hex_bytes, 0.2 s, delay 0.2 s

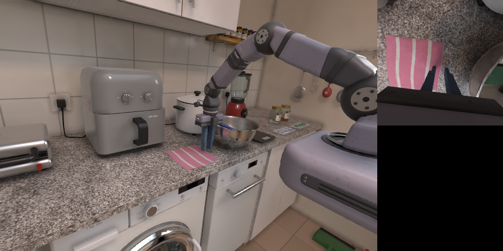R 112 365 807, 1 100 0, 82 -1 57, 27. Camera 389, 2 31 95, 100 -7 0

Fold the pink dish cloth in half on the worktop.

7FF80187881C7FE80ECA1
